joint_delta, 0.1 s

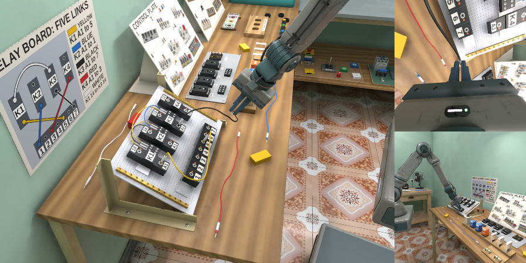R joints -5 30 -2 122 -63 -6 -21, 591 42 101, 50 10 -86, 87 -6 50, 5. Torso joints 528. Base. Camera 298 831 708, 36 -68 -64, -88 -47 -1

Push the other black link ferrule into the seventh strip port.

R589513537512447319548495 B500500500
